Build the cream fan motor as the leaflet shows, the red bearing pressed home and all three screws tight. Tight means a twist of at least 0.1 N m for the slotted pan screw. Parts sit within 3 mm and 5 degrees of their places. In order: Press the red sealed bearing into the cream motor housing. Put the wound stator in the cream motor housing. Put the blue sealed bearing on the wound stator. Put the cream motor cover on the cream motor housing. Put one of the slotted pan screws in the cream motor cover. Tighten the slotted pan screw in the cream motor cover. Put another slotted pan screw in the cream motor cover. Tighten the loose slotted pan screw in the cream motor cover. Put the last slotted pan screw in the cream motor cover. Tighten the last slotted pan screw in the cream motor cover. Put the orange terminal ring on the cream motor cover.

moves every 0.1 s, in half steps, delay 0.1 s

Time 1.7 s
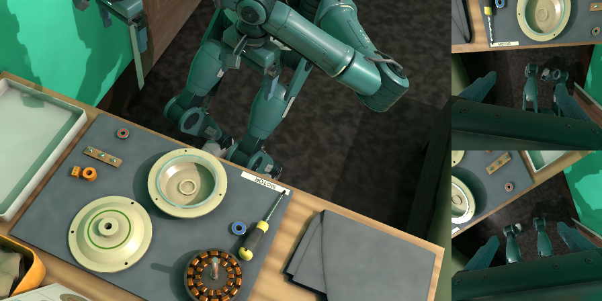C556 R450710469500600499424500565110e412687525 L521704431500600501425500566110e586683413

hold
B501502502
B505506507
B510513513
B515519519
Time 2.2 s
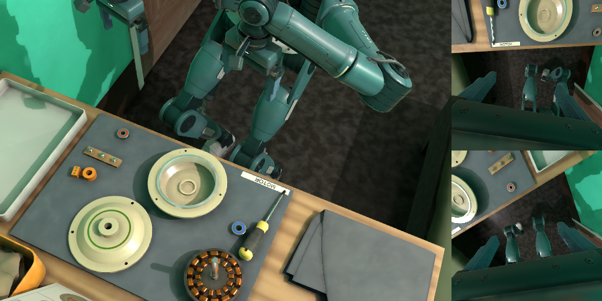C556 R451710466500600499423500564110e412687523 L523704429500600500424500565110e588683412

B518525525
B521529530
B523532532
B525535535
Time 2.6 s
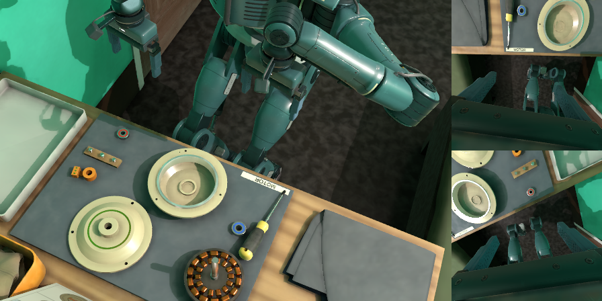C556 R460710446500600499418500558110e416687502 L535704415500600500419500558110e599683404

B525535535
B525535535
B523533533
B521530531
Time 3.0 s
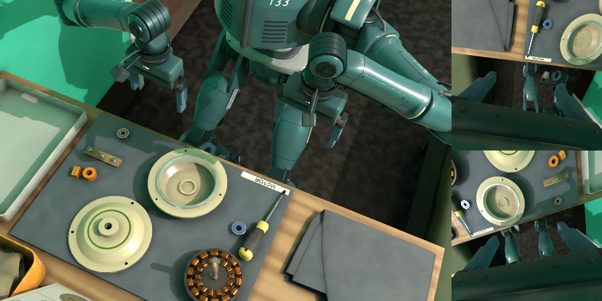C556 R475710421500600499413500549110e425687472 L553704398500600501413500549110e618683394

B519526527
B515520521
B511515515
B506508509
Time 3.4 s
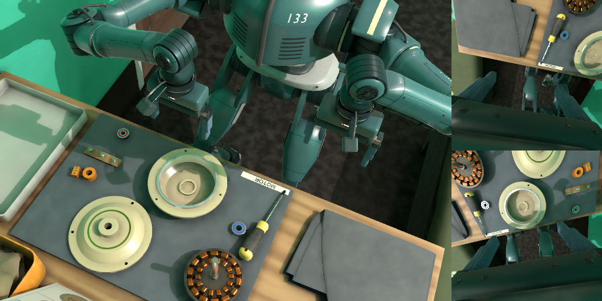C556 R487710404500600500409500542110e434687449 L566705387500600501410500543110e632683388

hold
hold
R499488502e497478505 L499490502
R499478502500500500460e495462509 L501482498e499484502
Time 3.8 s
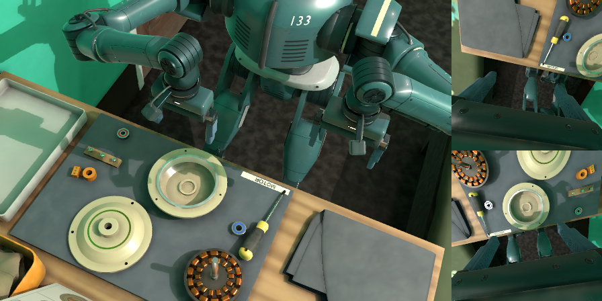C556 R488710402500600499409500541110e436687445 L568704386500600501409500542110e635683387

R487482511500500500460e487464520 L505480487e504480505
R474498522500500500460e472474534 L509488475e509484509
R460520535500500500460e457478556 L516500456e514486512
R450542543500500500460e447480574 L520510440e519490515
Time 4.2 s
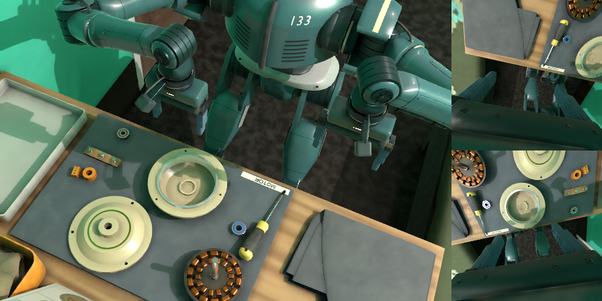C556 R484708406499600499409500541086e433680450 L569701382500600501409500542110e636679388

R442558550e445486586 L521514434e517488514
R441564552e451508583 L520514440e514488512
R442568550e457530577 L516510456e508496507
R445570549e464540576 L511506472e503500502
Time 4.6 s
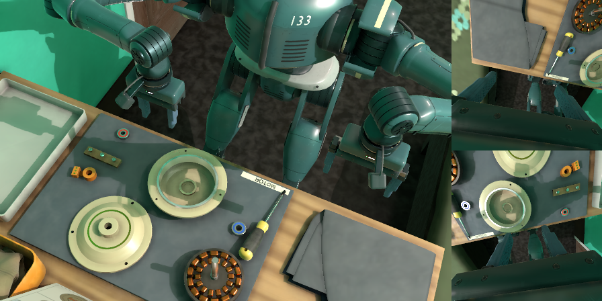C556 R471723418500600499409500540050e419680471 L574704368500600501409500542110e640677391

R446572548500502500500e471536576 L505502487
R446574548 L500500496
R446576548
R447576546 L500500500
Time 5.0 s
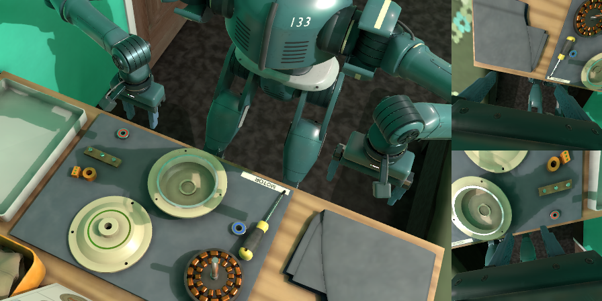C556 R461737427500600499409500541050e415686484 L574704366500600501409500542110e640677391

R448578544
R450576543
R455572539
R463566534
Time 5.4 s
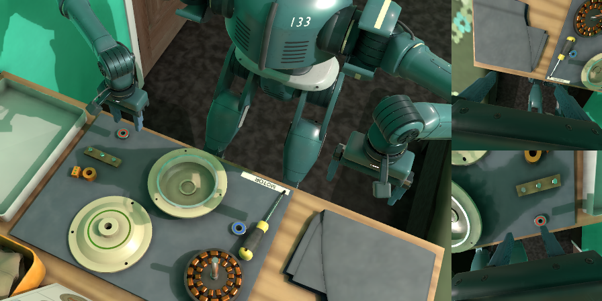C556 R450754437500600499409500541050e413693501 L574704366500600501409500542110e640677391

R474552522
R487534511
R495516504
R497504501
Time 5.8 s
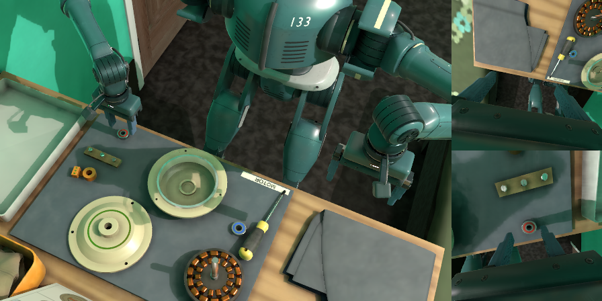C556 R445764442500600499409500541050e413696508 L574704366500600501409500542110e640677391

hold
R500500500
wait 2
R501500498
R502500497 L501500498
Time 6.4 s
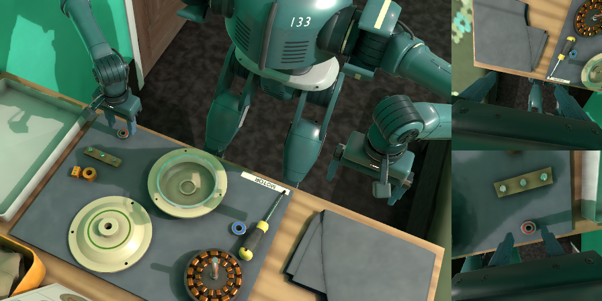C556 R445764442499600499409500541050e413696509 L574704366500600501409500542110e640677391

hold
hold
hold
R498506503500500500492
R494514506
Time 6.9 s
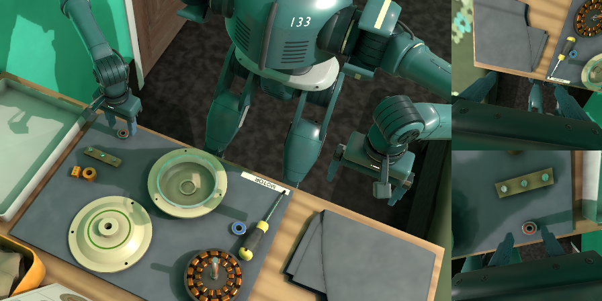C556 R445764441499600499409500541050e413696508 L574704366500600501409500542110e640677391

R494524506
R496528503
R499526502
R500518500
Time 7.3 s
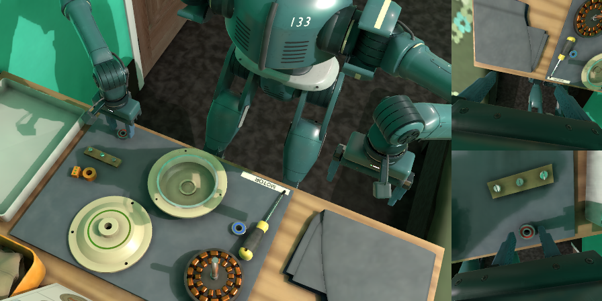C556 R444769442499600499409500541042e414697509 L574704366500600501409500542110e640677391

R500510500
hold
hold
R500500500500500500460
R500500500500500500460
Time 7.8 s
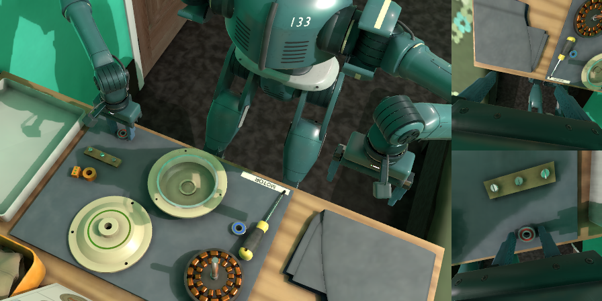C556 R444771442499600499409500541042e414698508 L575704366500600501409500542110e640677391

R500500500500500500460
R500500500500500500467
hold
hold
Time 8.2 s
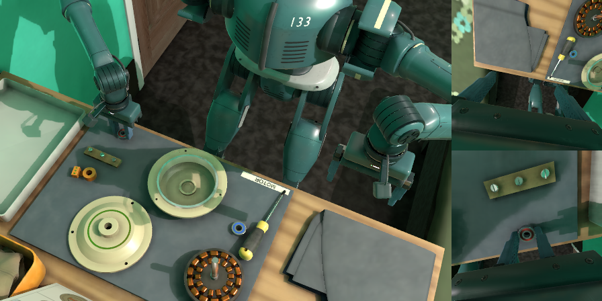C556 R444771442499600499409500541030e414698508 L575704366500600501409500542110e640677391

R500486500
R504470497
R519456483
R539452467
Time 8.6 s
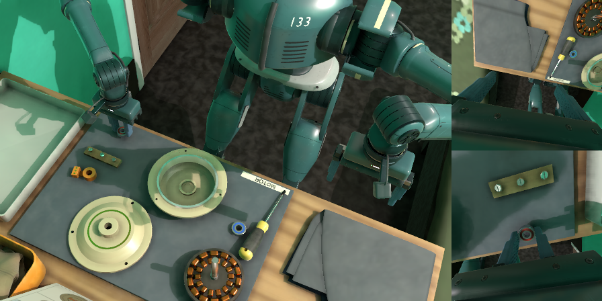C556 R446765441499600499409500541030e413697507 L574704366500600500409500542110e640677391

R559456448
R573466435
R578476431
R578480431e523500389
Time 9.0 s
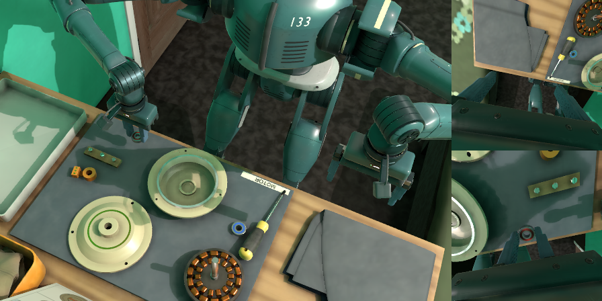C556 R458758430499600499409500541030e414697493 L575704366500600500409500542110e640677391

R580484430e533498388
R580490430e538496395
R581494429e549502397
R578496431
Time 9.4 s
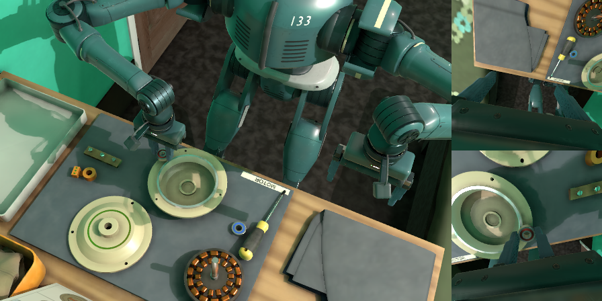C556 R475755414499600500409500541030e420697469 L575705366500600501409500542110e640677391

R567502441
R553508454
R532514472
R514516487
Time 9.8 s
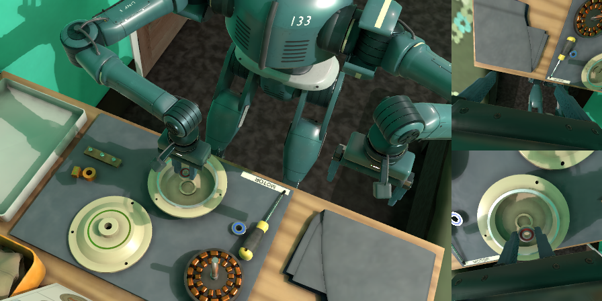C556 R489756403500600500409500541030e431698452 L575704366500600500409500542110e640677391

R502512497
hold
hold
hold
